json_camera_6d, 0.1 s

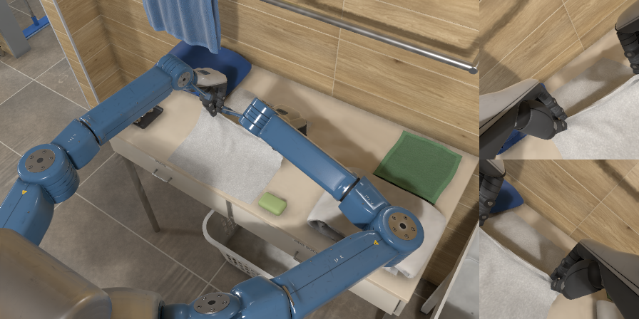R 121 -53 1433, 7 60 79, 58 -67 46, 0, tips 21 55 178, 32 72 179, 6 70 177, -18 70 173, -40 73 155. L -81 -168 1518, 5 62 79, -58 66 -48, 0, tips 21 -56 177, 31 -74 179, 5 -71 177, -18 -70 173, -39 -73 155. Camera 2051, -7 -62 -79
{"right": {"position": [0.121, -0.053, 1.433], "rotation": [-0.811, -0.431, 0.396, 0.582, -0.670, 0.460], "gripper": 0.000, "thumb": [0.021, 0.055, 0.178], "index": [0.032, 0.072, 0.179], "middle": [0.006, 0.070, 0.177], "ring": [-0.018, 0.070, 0.173], "little": [-0.040, 0.073, 0.155]}, "left": {"position": [-0.081, -0.168, 1.518], "rotation": [0.812, 0.431, -0.392, -0.581, 0.660, -0.477], "gripper": 0.000, "thumb": [0.021, -0.056, 0.177], "index": [0.031, -0.074, 0.179], "middle": [0.005, -0.071, 0.177], "ring": [-0.018, -0.070, 0.173], "little": [-0.039, -0.073, 0.155]}}

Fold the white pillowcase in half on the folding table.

{"right": {"position": [0.119, -0.056, 1.426], "rotation": [-0.811, -0.429, 0.397, 0.581, -0.669, 0.463], "gripper": 0.000, "thumb": [0.025, 0.089, 0.164], "index": [0.028, 0.054, 0.171], "middle": [0.007, 0.065, 0.173], "ring": [-0.018, 0.070, 0.173], "little": [-0.039, 0.073, 0.155]}, "left": {"position": [-0.082, -0.169, 1.512], "rotation": [0.811, 0.430, -0.396, -0.583, 0.656, -0.480], "gripper": 0.000, "thumb": [0.023, -0.078, 0.170], "index": [0.028, -0.059, 0.174], "middle": [0.006, -0.068, 0.175], "ring": [-0.018, -0.070, 0.173], "little": [-0.039, -0.073, 0.155]}}
